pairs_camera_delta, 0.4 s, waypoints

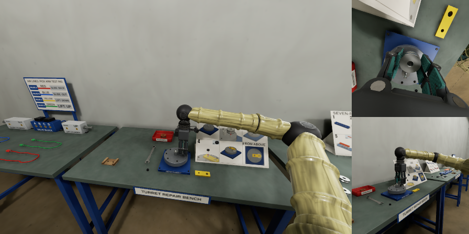R 44 192 691, -1 93 38, -14 37 -92, 45. Base. Camera 533, 0 -93 -37

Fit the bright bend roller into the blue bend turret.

position x=+0 y=+9 z=+3 rotation rx=-0.1 ry=+0.0 rz=+0.0 grip=-10 | base forward=+0 left=+0 turn_left=+0.0
